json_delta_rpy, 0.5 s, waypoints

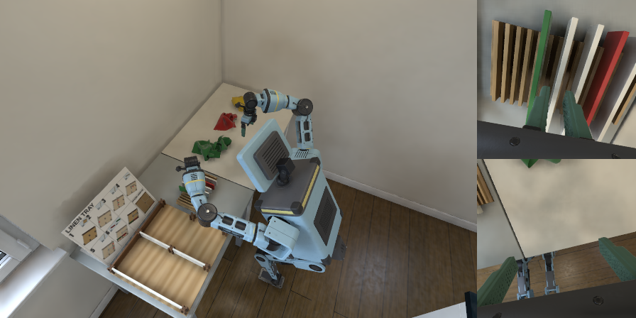R 474 -266 1120, 0 0 -100, 0 -100 0, 110. L 635 103 889, 0 0 -100, 4 -100 0, 19. Base. Camera 51 791 2191, 26 -59 -77, -89 -45 4

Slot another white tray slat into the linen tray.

{"right": {"position": {"x": 0.0, "y": 0.6, "z": 0.1}}, "left": {"position": {"x": 0.2, "y": -0.2, "z": -47.4}, "rotation": {"roll": -0.1, "pitch": -0.2, "yaw": 0.0}}}
